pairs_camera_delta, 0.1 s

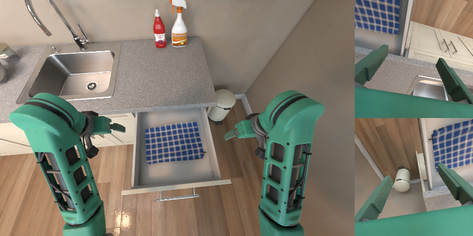R 248 70 515, -2 34 94, -99 10 -5, 98. L -268 49 501, -2 21 98, -100 8 -4, 104. Base. Head -6 63. Camera 768, 0 -45 -89

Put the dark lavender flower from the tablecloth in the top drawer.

R: position x=+17 y=-9 z=-17 rotation rx=+1.0 ry=+0.5 rz=+0.8 grip=+6 | L: position x=+0 y=+0 z=+0 rotation rx=+0.0 ry=-0.2 rz=+0.0 | base forward=+0 left=+0 turn_left=+0.0
